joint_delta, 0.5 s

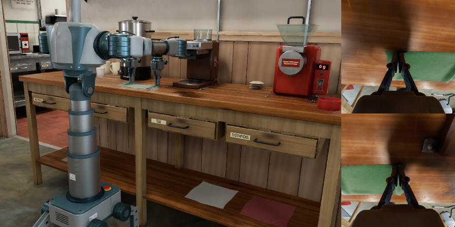R joints 91 22 -90 79 -92 88 -127, 563 -83 926, 0 0 -100, 7 -100 0, 2. L joints 95 26 -97 84 92 -84 61, 553 107 927, 0 0 -100, 6 -100 0, 2. Torso joints 342. Base. Camera -1061 -1145 1226, 83 49 -25, 51 -86 1

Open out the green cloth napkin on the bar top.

R520504511513515522507498 L519504515512514476512499 B500500500
